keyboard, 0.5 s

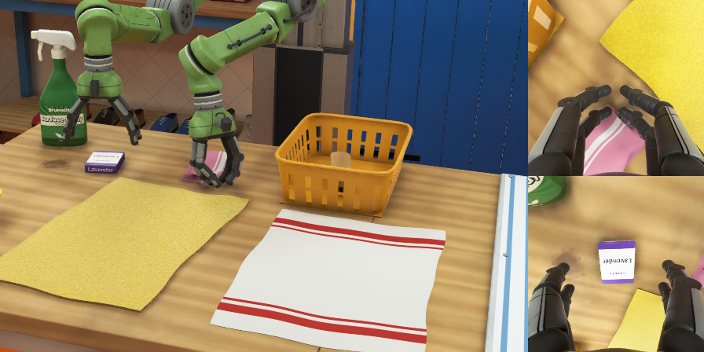R -337 613 1711, 0 100 0, 100 0 -6, 126, tips 18 -74 146, 18 74 146, -18 74 146, -18 -74 146. L -76 665 1606, 16 97 -17, -90 7 -44, 11, tips 19 12 147, 18 -14 147, -18 -13 147, -18 13 147. Camera 685, 1 38 93, 100 -3 0

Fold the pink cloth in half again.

L> d4 w2 x11 thumb 0 -8 0 index 0 9 0 middle 0 7 0 ring 0 -8 -1
